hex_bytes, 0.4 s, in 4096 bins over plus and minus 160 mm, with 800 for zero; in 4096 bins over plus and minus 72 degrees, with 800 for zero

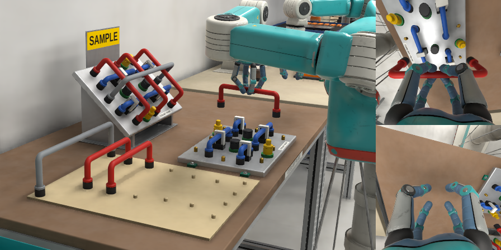R 349 324 1771, 0 100 0, -83 0 -55, 41, tips 0 -27 123, 27 0 124, 0 27 123, -27 0 123. L 180 326 1513, 0 100 -1, -99 0 -16, 13, tips 0 13 121, 13 0 121, 0 -14 121, -14 0 121. Base. Camera 477, 1 27 96, 100 -3 0

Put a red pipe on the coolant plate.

800800800800800800ABE8008008008008008008008008008008008006B96B49528008006CEFFB800800800800800800800800800800800800800800800
